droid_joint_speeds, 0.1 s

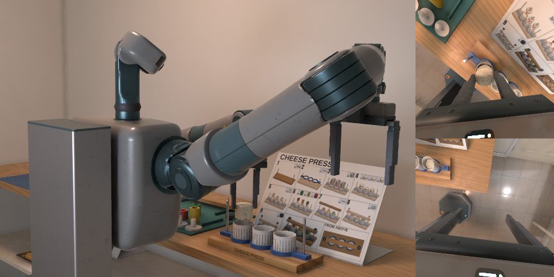R joints 17 118 4 120 -55 94 -152, 352 -482 330, 0 0 -100, 0 -100 0, 128. L joints 81 17 -70 111 -92 109 -36, 509 16 138, 0 0 -100, 78 -62 0, 55. Torso joints 705. Base. Camera -814 -1181 592, 69 71 -14, 72 -70 1

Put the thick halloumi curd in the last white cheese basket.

[0.00, 0.00, 0.00, 0.00, 0.00, 0.00, 0.00, 0.00, -0.09, 0.02, -0.06, 0.02, -0.11, -0.06, -0.03, 0.62, 0.000, 0.000, 0.000, 0.00]
